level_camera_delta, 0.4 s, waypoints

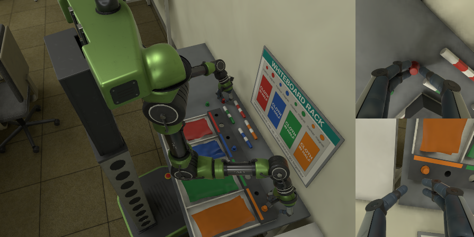R 354 1110 393, 0 100 0, -53 0 85, 29, tips 0 -24 146, 12 23 147, -12 23 146. L 215 1207 1087, 0 100 0, 75 0 -67, 15, tips 0 17 145, 12 -15 147, -12 -14 147. Base. Camera 1227, -4 78 62, 100 6 0

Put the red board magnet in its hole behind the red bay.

R500500499500500500499i500500501m500500501 L500500500500500500489t500496500i500508500m500506499 B500500500
